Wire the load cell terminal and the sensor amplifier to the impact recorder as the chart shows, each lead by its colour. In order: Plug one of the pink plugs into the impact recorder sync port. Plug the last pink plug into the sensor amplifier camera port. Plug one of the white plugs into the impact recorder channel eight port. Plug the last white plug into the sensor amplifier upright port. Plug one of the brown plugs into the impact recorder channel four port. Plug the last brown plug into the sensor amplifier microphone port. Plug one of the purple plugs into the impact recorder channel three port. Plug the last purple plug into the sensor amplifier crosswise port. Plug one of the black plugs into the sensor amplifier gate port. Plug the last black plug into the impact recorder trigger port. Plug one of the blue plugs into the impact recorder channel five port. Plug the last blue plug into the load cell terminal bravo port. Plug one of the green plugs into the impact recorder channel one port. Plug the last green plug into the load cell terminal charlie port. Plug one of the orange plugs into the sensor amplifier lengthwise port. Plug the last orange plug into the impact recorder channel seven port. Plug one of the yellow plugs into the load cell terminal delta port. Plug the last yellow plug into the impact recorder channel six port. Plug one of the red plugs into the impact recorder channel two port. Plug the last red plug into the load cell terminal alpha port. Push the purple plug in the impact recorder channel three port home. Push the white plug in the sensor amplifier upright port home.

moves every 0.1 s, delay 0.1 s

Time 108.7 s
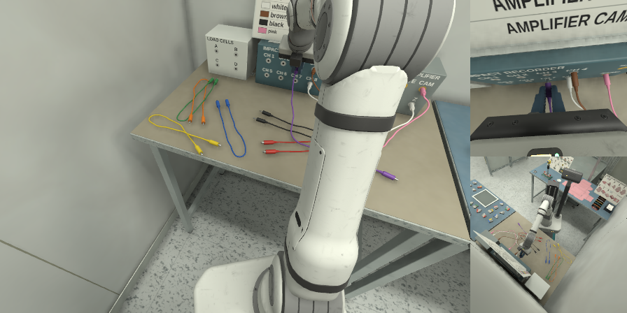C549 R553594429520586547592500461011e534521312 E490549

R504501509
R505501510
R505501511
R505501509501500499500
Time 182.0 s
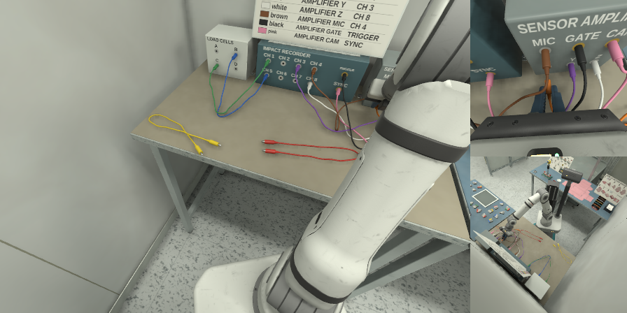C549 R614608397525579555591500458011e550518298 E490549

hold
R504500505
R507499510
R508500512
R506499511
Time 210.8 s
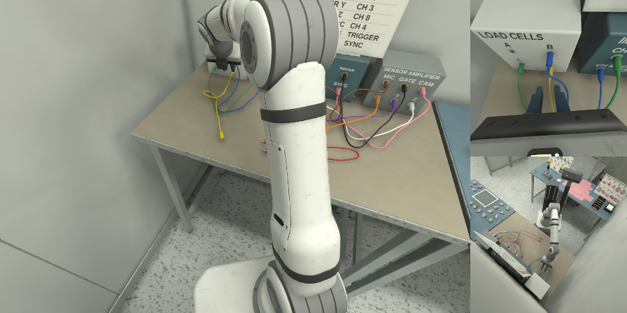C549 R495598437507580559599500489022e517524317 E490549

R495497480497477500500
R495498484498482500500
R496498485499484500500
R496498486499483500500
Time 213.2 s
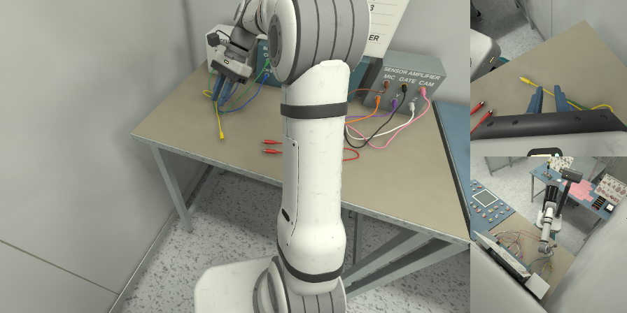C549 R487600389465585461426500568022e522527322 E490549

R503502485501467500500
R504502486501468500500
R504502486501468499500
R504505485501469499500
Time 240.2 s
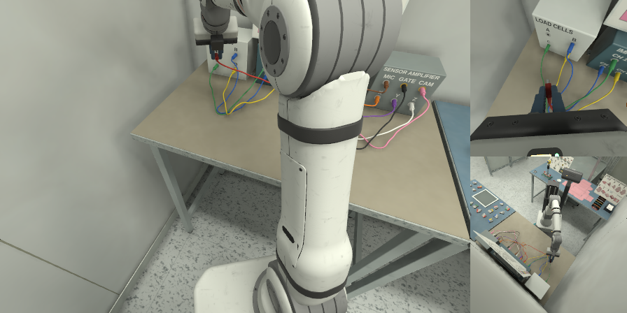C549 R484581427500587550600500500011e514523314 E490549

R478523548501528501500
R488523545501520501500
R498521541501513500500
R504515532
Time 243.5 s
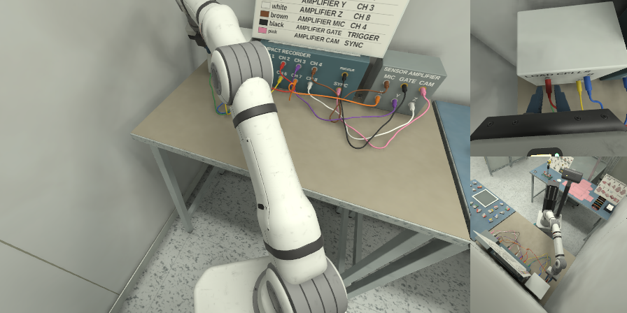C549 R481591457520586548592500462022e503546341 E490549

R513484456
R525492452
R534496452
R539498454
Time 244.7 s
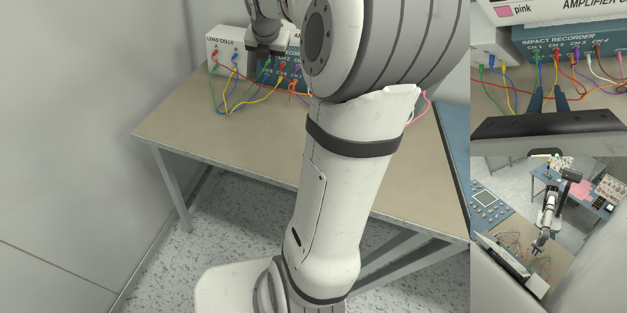C549 R533583417519586547592501462022e529516298 E490549

R545506517499500500500
R534510522
R521511522
R510508516
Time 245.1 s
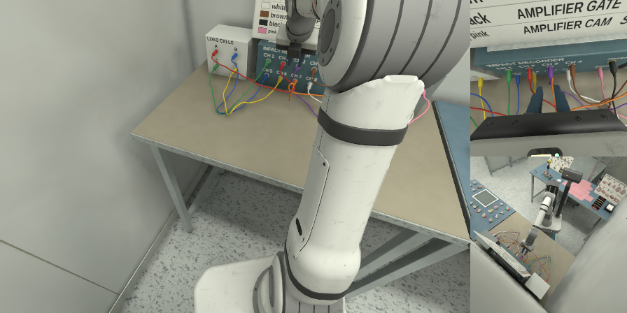C549 R551587424518587546592501462022e533519307 E490549

R504503508
R501501503
hold
hold
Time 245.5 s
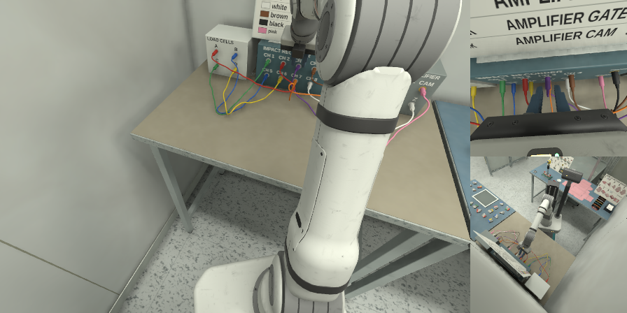C549 R553588428519587546592500462022e534520309 E490549

hold
R501505503
R503512507
R504515509
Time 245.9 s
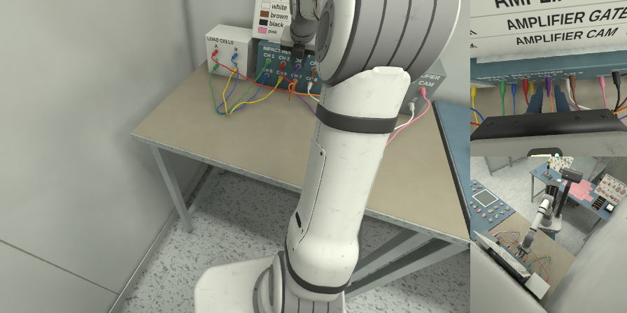C549 R553590429519587546592500462022e534521311 E490549

R503513507
R502507504
R501503501
hold
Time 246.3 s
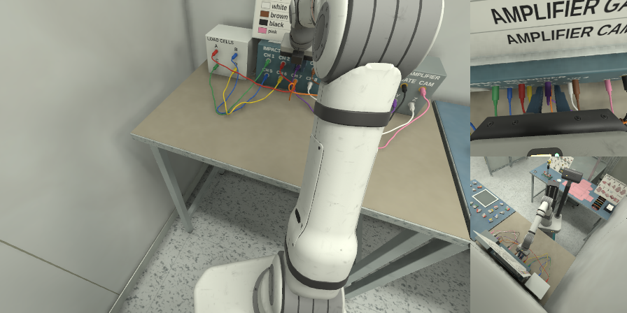C549 R554594431519587546592500462022e534522314 E490549

R500499499500500500478
hold
hold
R500500500
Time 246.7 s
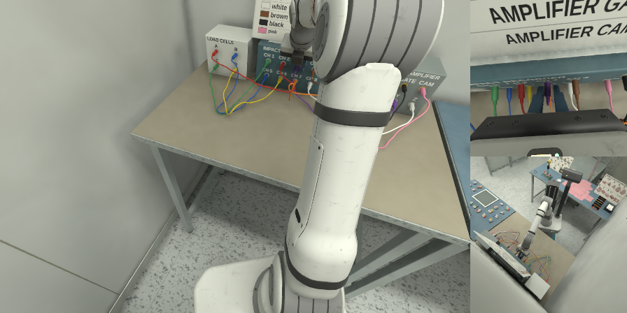C549 R554594431519587546592500462012e534522314 E490549

hold
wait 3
R501500502501501499500
R502501504502501499500
R503502507503501499500
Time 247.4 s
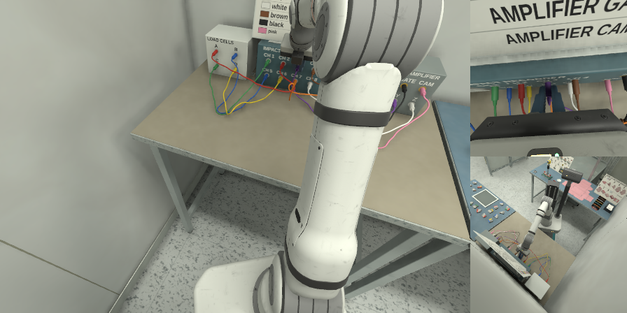C549 R554594431520586546592500461011e534522314 E490549

R504502508503501499500
hold
R504502508502501499500
hold
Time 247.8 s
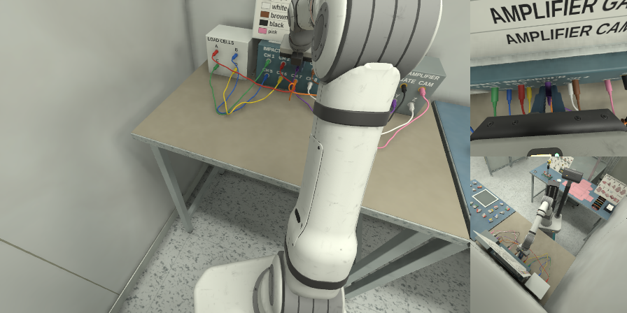C549 R554594432521586548592500460011e534522315 E490549

hold
hold
R501501502
R499500498
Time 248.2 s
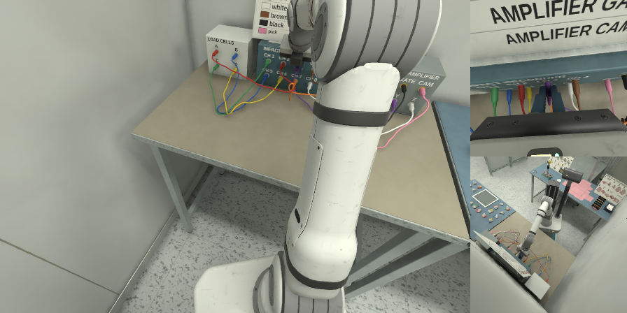C549 R554595431521585548592500460011e534522313 E490549

R499500497
hold
hold
R499499497499500500511
hold
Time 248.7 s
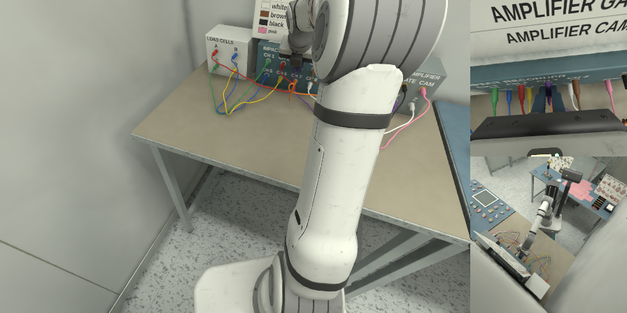C549 R554595431522584549592500460011e534521312 E490549

hold
hold
R499497497
R496491492
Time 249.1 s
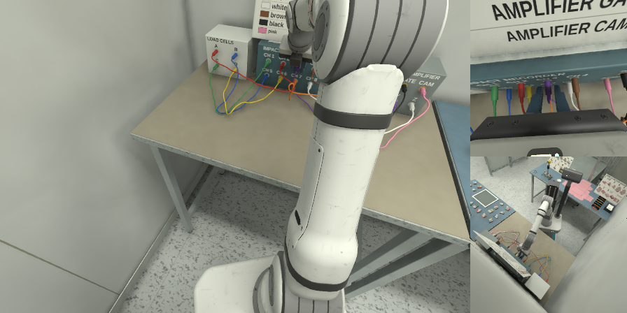C549 R554594430522585549592499460022e534521311 E490549

R494483483500500500540
R493476474500500500540
R495470465500500501540
R498468458499500501540
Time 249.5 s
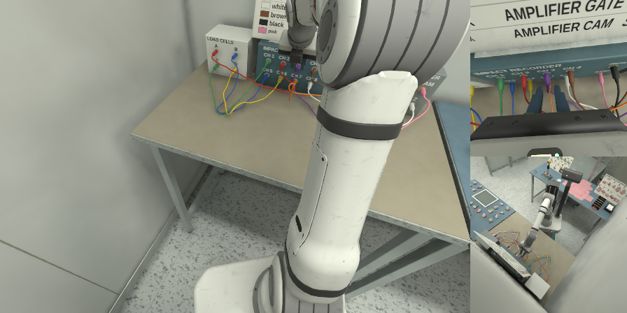C549 R551586422522584549592500460028e532516299 E490549

R502468453498500500540
R503468450498499500540
R504468450498499501540
R504468450498500501540
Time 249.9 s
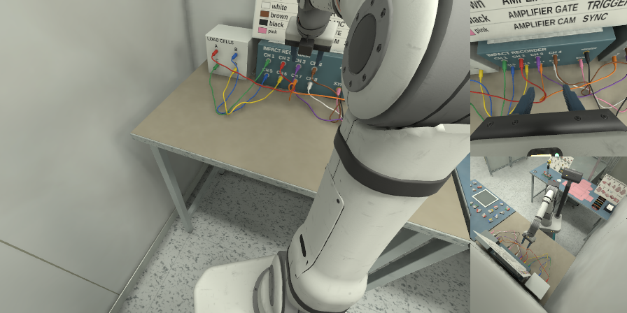C549 R552572401521585548592500461064e531513278 E490549

R504471453498500501540
R503473457499500500533
R503479466499500500500
R502485477
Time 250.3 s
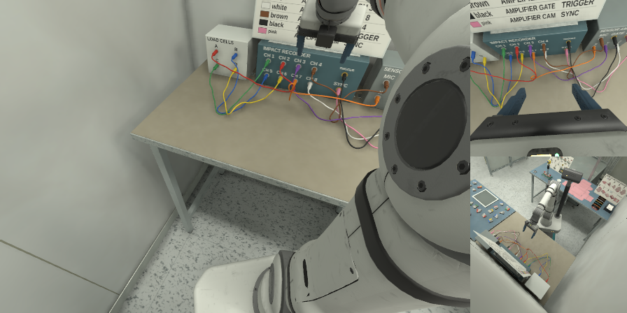C549 R553560382520586547592500461100e529513261 E490549

R501492487
R500496495499500500500
R500499499
hold
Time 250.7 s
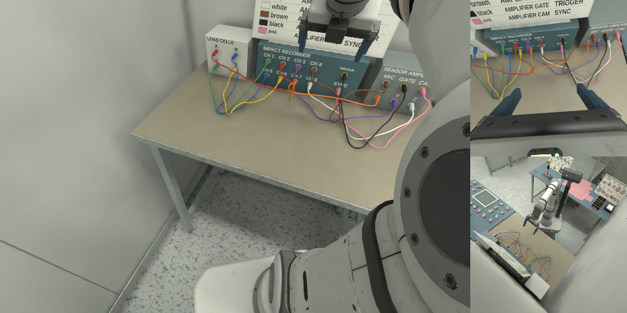C549 R553556377520587546592500461110e528513258 E490549

hold
R508502498500500500460
R519506497501500500460
R532513499501500499460
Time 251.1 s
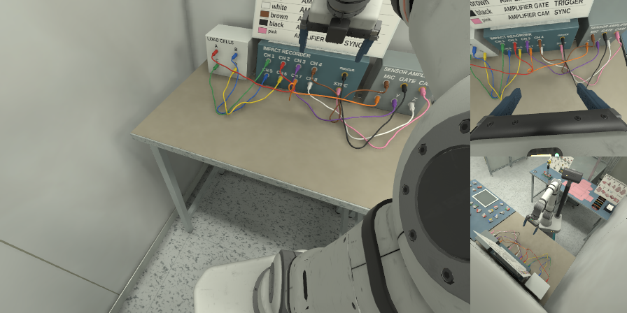C549 R556557376520587546592500461110e528514257 E490549

R542521501501500499460
R551527503501500499460
R555529502501500499460
R557529503501500499460
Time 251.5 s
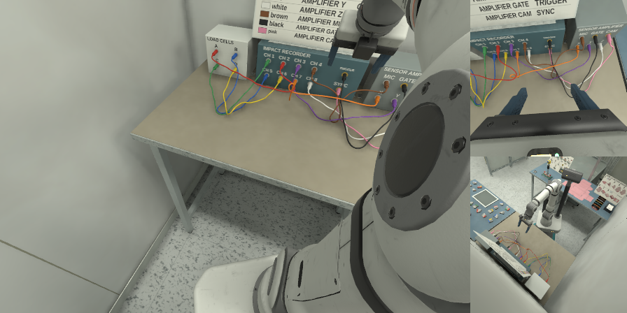C549 R575567376520586548592500461077e527513264 E490549

R557530503501500499460
R557530503501500499460
R557529503501500499468
R557529503502500499500
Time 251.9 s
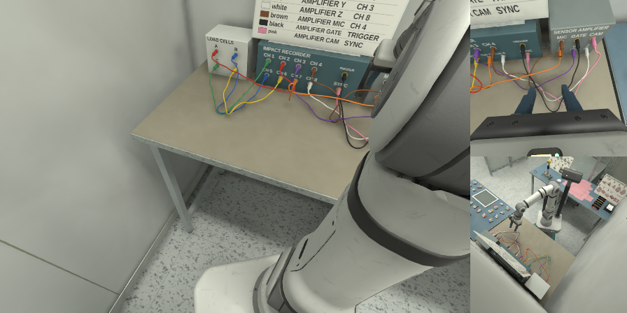C549 R600580377520585549592500462041e535513277 E490549

R557530503503500498500
R556529503505500497500
R554529506506501497500
R545527513505501498500
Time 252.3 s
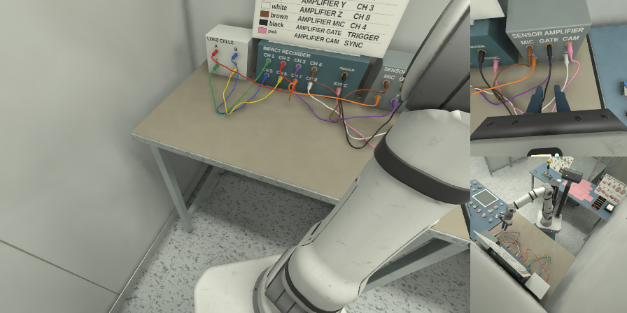C549 R624593378522582554592500462022e549516288 E490549

R535524520503500498500
R522517522
R511511518
R503505511
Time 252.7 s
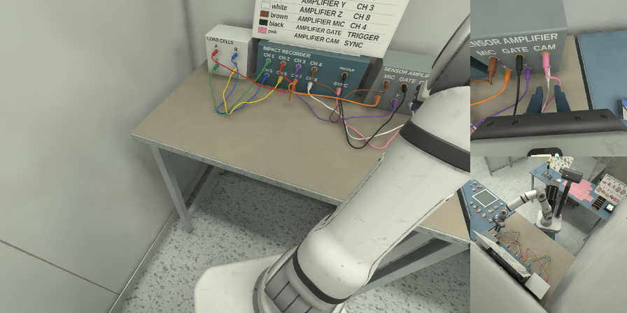C549 R637602386523579556592500462022e559520297 E490549

hold
hold
hold
R502503504
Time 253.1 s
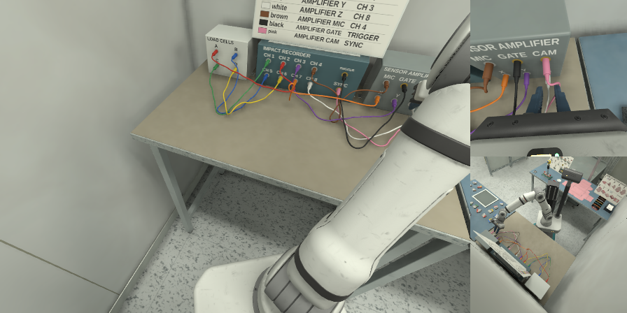C549 R638603387524579557592500462022e560520298 E490549

R503507508
R504509511
R505509511
R505509510
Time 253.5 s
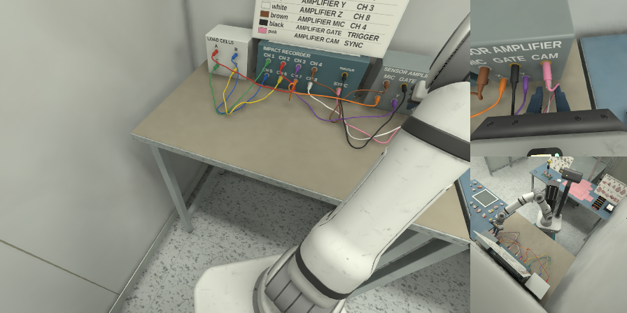C549 R639606391524579557592500462022e562522301 E490549

R504508508
R502505505
hold
hold
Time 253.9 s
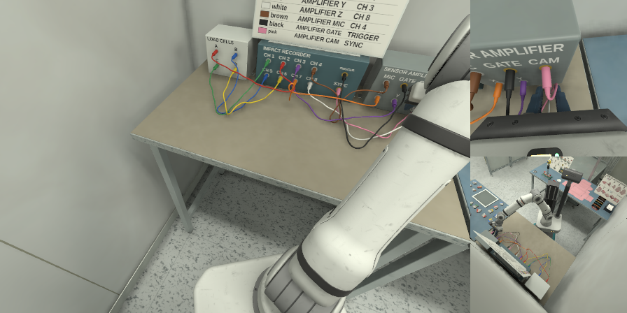C549 R640608394524579557592500462022e564524303 E490549

R500500500500500500478
hold
hold
hold
hold
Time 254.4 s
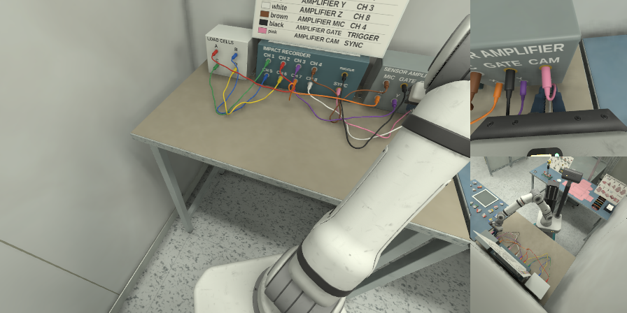C549 R640608393524579557592500462011e564523303 E490549

hold
R501501503
R502502505501500500500
R503502507
R504503508
R504503508
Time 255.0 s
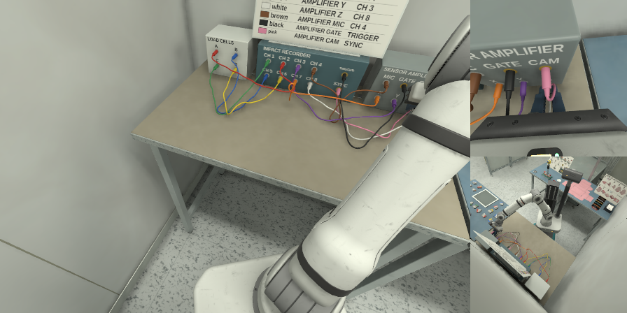C549 R641608394523579557592500462011e565524304 E490549

hold
hold
R501502502
R500501497
R499501496
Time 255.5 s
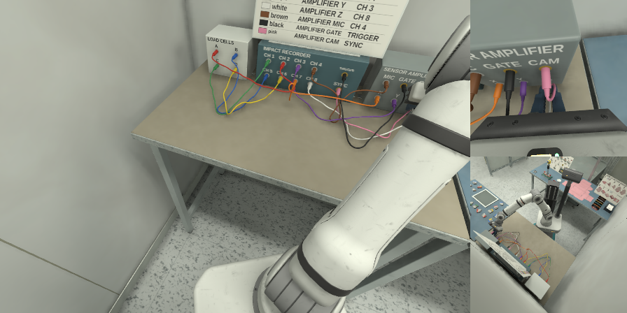C549 R640608394524578557592500462011e564523303 E490549

hold
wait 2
R499500497499500500511
hold
hold
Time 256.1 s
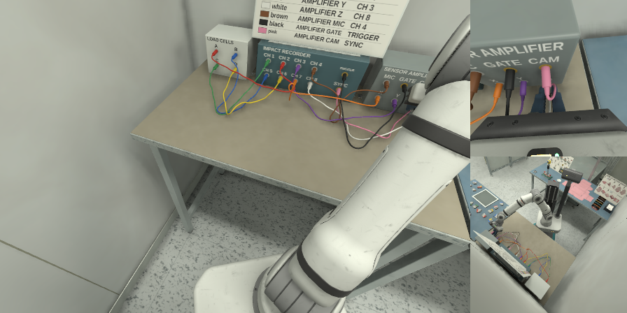C549 R640608393524578558592500461011e564523302 E490549

hold
hold
hold
R499497497
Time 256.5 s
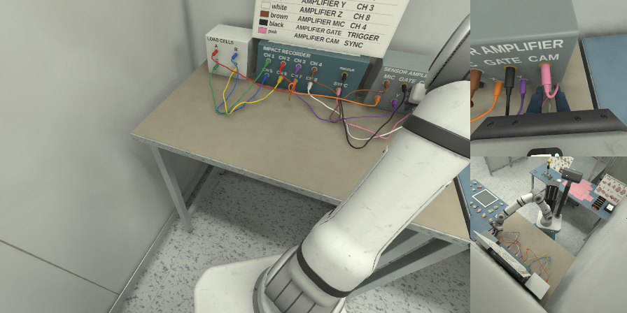C549 R640608393524578557592500462022e563523302 E490549

R497491492
R494483482
R491476472499500501500
R491472463496500502500
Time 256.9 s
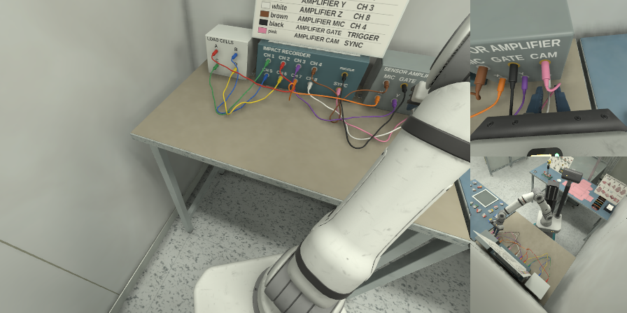C549 R638603387524578557592500461022e558520296 E490549

R493472454493500503500
R497470451493500503540
R502466452495500502540
R510463463496500501540
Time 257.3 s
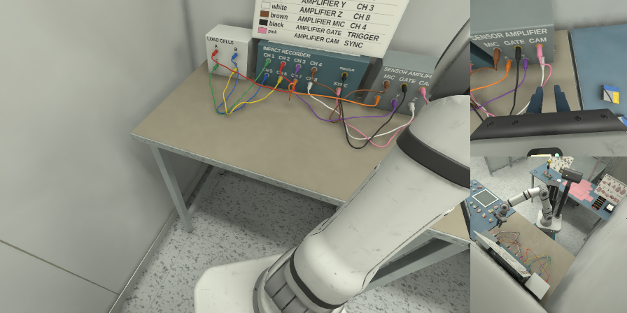C549 R636590368521583551592500461029e549515285 E490549

R517462478496500501540
R519469492496500502540
R516480500497500501540
R510491502499501500540
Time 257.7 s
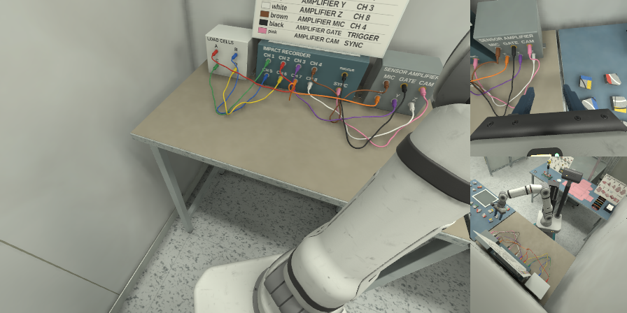C549 R642575359519586547592500462065e552516285 E490549

R504496501500501500540
hold
hold
hold
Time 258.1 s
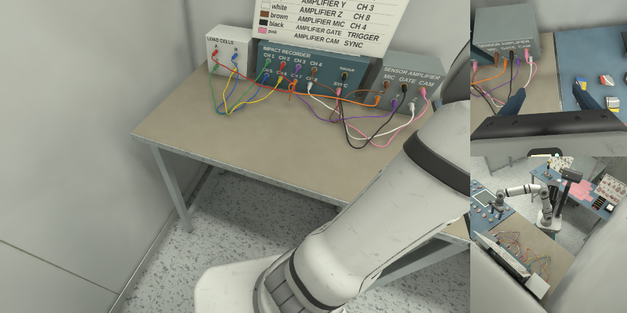C549 R644574360520587546592500461101e553516285 E490549

hold
hold
hold
hold
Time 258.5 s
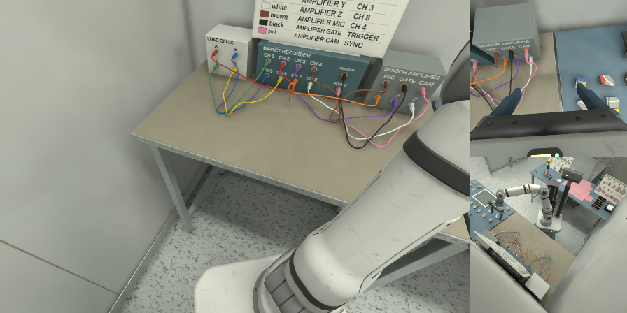C549 R644574360520587546592500461110e553516285 E490549

hold
hold
hold
hold
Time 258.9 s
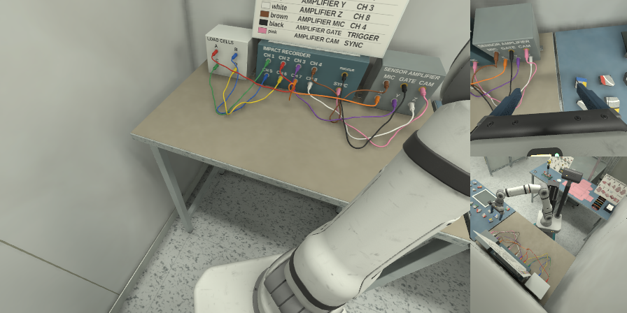C549 R644574360520587546592500461110e553516285 E490549

hold
hold
hold
hold
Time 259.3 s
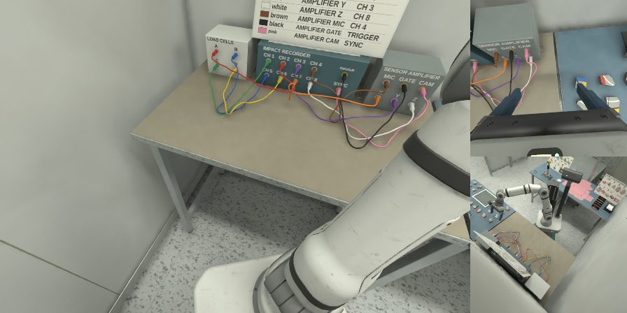C549 R644574360520587546592500461110e553516285 E490549

done
